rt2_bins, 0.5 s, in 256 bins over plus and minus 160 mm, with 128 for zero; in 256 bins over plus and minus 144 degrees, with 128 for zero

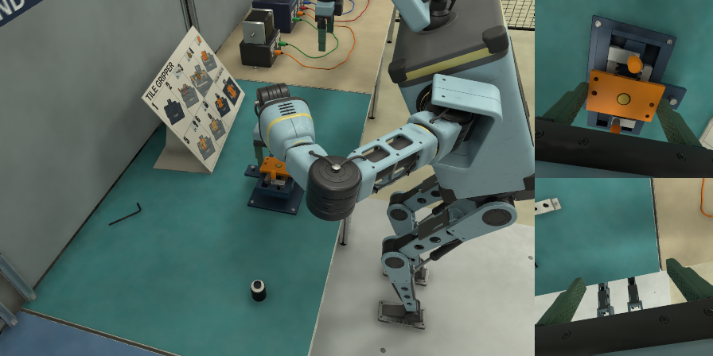R 409 -139 256, 0 0 -100, 0 -100 0, 110. L 450 276 95, 0 0 -100, 100 0 0, 92. Base. Camera 176 1073 880, 26 -66 -70, -95 -30 -7

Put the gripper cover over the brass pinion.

0 128 128 128 128 128 128 0 128 128 119 128 128 128 66 128 128 128
